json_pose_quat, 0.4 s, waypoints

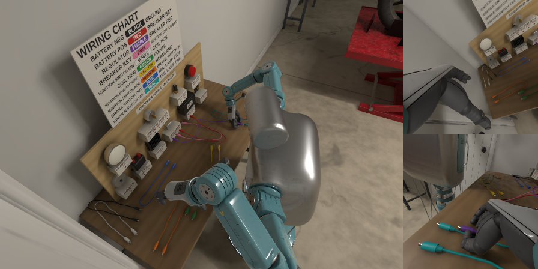R 245 -398 800, -56 14 -82, 23 97 0, 11, tips 18 28 107, 17 65 108, 6 43 74. L 329 341 1283, 0 0 -100, -100 0 0, 96, tips 15 12 123, 21 -106 124, 4 -106 125. Base. Camera 171 576 1927, 20 -59 -78, -97 -25 -6
{"right": {"position": [0.245, -0.398, 0.800], "rotation": [0.301, -0.112, -0.946, -0.036], "gripper": 0.011, "thumb": [0.018, 0.028, 0.107], "index": [0.017, 0.065, 0.108], "middle": [0.006, 0.043, 0.074]}, "left": {"position": [0.329, 0.341, 1.283], "rotation": [0.000, 0.707, -0.707, 0.000], "gripper": 0.096, "thumb": [0.015, 0.012, 0.123], "index": [0.021, -0.106, 0.124], "middle": [0.004, -0.106, 0.125]}, "base": [0.000, 0.000, 0.000]}

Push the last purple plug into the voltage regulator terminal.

{"right": {"position": [0.245, -0.398, 0.795], "rotation": [0.300, -0.112, -0.947, -0.036], "thumb": [0.017, 0.029, 0.107], "index": [0.017, 0.065, 0.109], "middle": [0.006, 0.044, 0.074]}}
